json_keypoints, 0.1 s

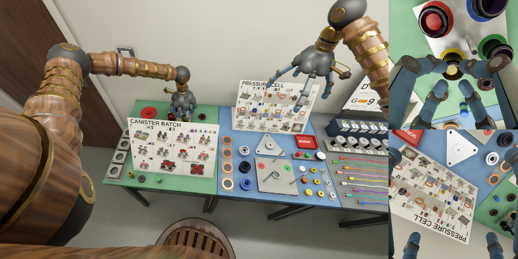R 751 -214 1236, 0 0 -100, 0 100 0, 195, tips 0 -110 179, 109 0 179, 0 109 179, -109 0 179. L 709 278 942, 0 0 -100, 81 59 0, 33, tips 0 26 179, 26 0 178, 0 -26 178, -26 0 178. Base. Camera 108 23 1721, 54 18 -82, 31 -95 0
{"right": {"points": [750.8, -214.3, 1355.7, 750.6, -322.2, 1235.8, 750.5, -106.8, 1235.6], "thumb": [0.0, -109.6, 178.9], "index": [109.4, -0.1, 179.0], "middle": [0.0, 109.4, 179.0], "ring": [-109.4, 0.0, 179.0]}, "left": {"points": [708.6, 278.6, 1062.1, 730.3, 293.9, 942.2, 688.0, 262.8, 942.1], "thumb": [0.0, 26.2, 178.5], "index": [26.1, -0.3, 178.4], "middle": [-0.1, -26.0, 178.4], "ring": [-26.0, 0.2, 178.5]}, "base": [0.0, 0.0, 0.000]}

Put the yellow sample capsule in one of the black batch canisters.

{"right": {"index": [109.3, -0.1, 179.0], "middle": [0.0, 109.3, 179.0], "ring": [-109.3, -0.1, 179.0]}, "left": {"points": [708.9, 279.1, 1068.6, 733.2, 296.5, 948.7, 685.5, 261.3, 948.5], "thumb": [0.0, 29.5, 178.5], "index": [28.7, -0.3, 178.4], "middle": [-0.1, -29.8, 178.5], "ring": [-29.5, 0.2, 178.5]}, "base": [-0.1, 0.1, 0.000]}
